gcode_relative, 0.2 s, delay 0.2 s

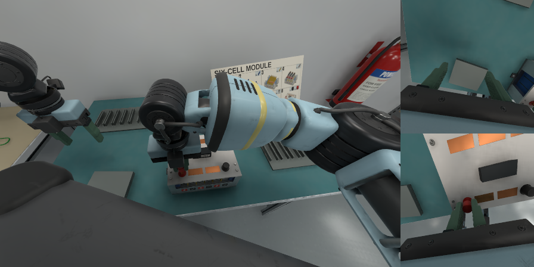R 335 125 126, -1 -1 -100, 41 -91 1, 19. L 320 426 161, -1 0 -100, 40 -92 0, 80. Base. Head 16 49. Camera 181 22 474, 63 18 -76, 28 -96 0

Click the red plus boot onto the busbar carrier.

T1 G91 G1 X-1.7 Y-0.3 Z-3.2 A0.0 B0.0 C0.0 S0.0
